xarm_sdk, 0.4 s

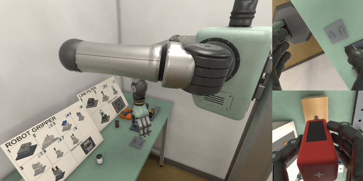R 696 -285 184, 1 1 -100, -97 -24 -1, 36, tips 0 -28 144, 23 24 146, 0 26 146, -23 23 146. L 361 127 203, 0 0 -100, 94 -34 0, 99, tips 0 59 145, 23 -58 147, 0 -58 147, -23 -58 147. Base. Camera -38 609 714, 59 -68 -43, -76 -65 0
right.set_servo_cartesian([695.7, -285.2, 184.3, -179.6, 0.5, -76.1])
right.set_gripper_position(244)
right.move_thumb(0.0, -27.6, 144.3)
right.move_index(23.0, 23.7, 146.1)
right.move_middle(0.0, 26.2, 146.3)
right.move_ring(-23.0, 23.2, 146.2)
left.set_servo_cartesian([361.1, 127.3, 202.9, -179.9, -0.1, 70.3])
left.set_gripper_position(669)
left.move_thumb(0.0, 59.1, 145.2)
left.move_index(23.0, -57.8, 146.7)
left.move_middle(0.0, -57.9, 146.9)
left.move_ring(-23.0, -57.9, 147.1)
base.move(0.0, 0.0, 0.0)

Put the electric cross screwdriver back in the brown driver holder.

right.set_servo_cartesian([697.7, -287.2, 169.3, -179.6, 0.6, -76.2])
right.set_gripper_position(142)
right.move_thumb(0.0, -4.0, 135.9)
right.move_index(23.0, 11.7, 142.0)
right.move_middle(0.0, 11.2, 142.3)
right.move_ring(-23.0, 11.2, 142.2)
left.set_servo_cartesian([363.4, 125.6, 203.6, -179.8, -0.2, 70.4])
left.set_gripper_position(674)
left.move_thumb(0.0, 59.3, 145.1)
left.move_index(23.0, -58.2, 146.7)
left.move_middle(0.0, -58.2, 146.8)
left.move_ring(-23.0, -58.2, 147.0)
base.move(0.5, -0.2, 0.0)
